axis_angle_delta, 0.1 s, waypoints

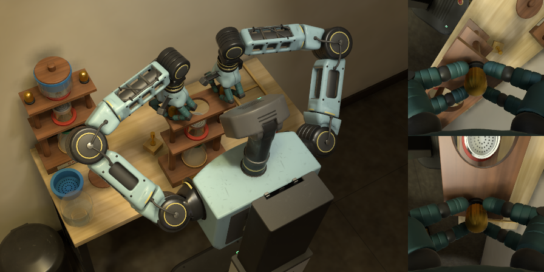R 340 -89 336, 0 0 -100, 100 10 0, 15, tips 19 -16 109, 19 15 109, -19 16 109, -19 -15 109. L 345 80 336, -1 0 -100, 79 62 -1, 15, tips 19 15 109, 19 -15 109, -19 -16 109, -19 16 109. Camera -500 546 1671, 46 -32 -83, -50 -87 6

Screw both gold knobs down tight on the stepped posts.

right position: 0.1 0.0 0.0; rotation: 0.00 0.00 1.00 40.8; gripper: 1.5; thumb: 0.0 0.0 0.0; index: 0.0 0.0 0.0; middle: 0.0 -0.1 0.0; ring: 0.0 0.0 0.0
left position: 0.1 0.0 0.0; rotation: 0.00 0.00 1.00 40.5; gripper: 1.4; thumb: 0.0 0.0 0.0; index: 0.0 0.0 0.0; middle: 0.0 0.0 0.0; ring: 0.0 -0.1 0.0
